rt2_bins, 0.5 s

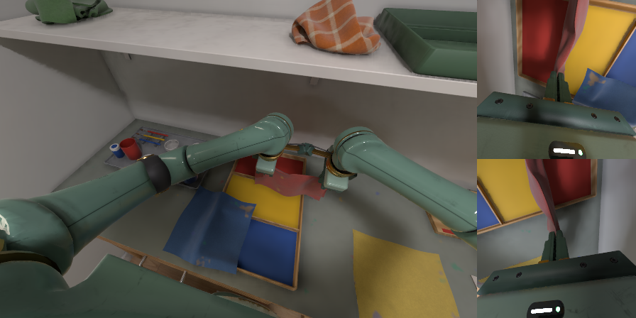R 502 -132 166, 34 0 -94, 94 0 34, 2. L 502 41 166, 34 0 -94, -94 0 -34, 2. Base. Head 17 49. Camera 126 23 615, 63 19 -75, 29 -96 0

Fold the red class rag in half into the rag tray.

0 212 164 128 128 91 127 255 212 164 128 128 92 129 255 128 128 128 128 128
